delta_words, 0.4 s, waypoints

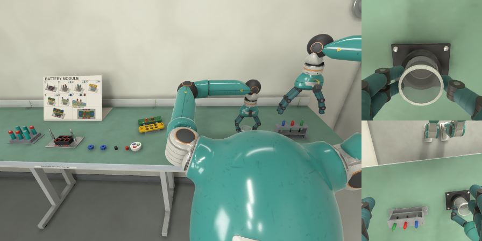R 445 374 667, 0 100 0, -99 0 15, 126, tips 0 -75 146, 12 74 147, -12 74 147. L 310 577 842, 0 100 0, 99 0 -15, 48, tips 0 33 145, 12 -32 147, -12 -32 147. Camera 645, -3 51 86, 100 5 0

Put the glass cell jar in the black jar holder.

R right 0 L down 2 tipaway 0 open 19t500513500i500487500m500487500
